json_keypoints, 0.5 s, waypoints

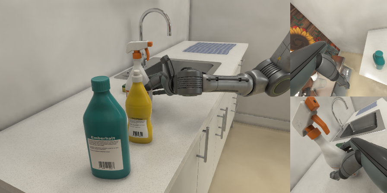R 562 -617 1000, 75 -51 -42, -57 -82 0, 85, tips 18 6 149, 25 108 150, 5 110 149, -15 111 144, -33 112 128. L 702 -102 1345, 0 0 -100, -100 0 0, 114, tips 18 13 147, 25 -124 148, 5 -124 149, -15 -125 145, -33 -123 122. Camera 765 168 1308, -26 -88 -39, -96 29 -4
{"right": {"points": [472.2, -555.3, 1050.4, 591.5, -573.7, 999.5, 531.9, -660.4, 999.8], "thumb": [18.1, 6.0, 148.7], "index": [25.0, 107.8, 149.5], "middle": [4.8, 110.1, 149.2], "ring": [-14.8, 110.8, 144.3], "little": [-32.9, 111.8, 127.9]}, "left": {"points": [702.3, -102.6, 1465.0, 634.9, -102.5, 1345.2, 769.1, -102.4, 1344.8], "thumb": [17.9, 12.6, 147.0], "index": [25.1, -124.1, 148.4], "middle": [4.8, -124.5, 149.1], "ring": [-14.9, -125.3, 144.6], "little": [-33.4, -122.9, 122.4]}}

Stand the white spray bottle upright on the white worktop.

{"right": {"points": [472.2, -555.8, 1049.9, 590.2, -576.0, 998.8, 533.1, -659.1, 999.2], "thumb": [18.0, 6.2, 148.2], "index": [25.0, 105.5, 149.4], "middle": [4.8, 105.1, 149.2], "ring": [-14.8, 103.7, 144.3], "little": [-32.8, 105.6, 130.4]}, "left": {"points": [702.1, -102.3, 1465.1, 634.8, -102.3, 1345.2, 769.0, -102.2, 1345.0]}}
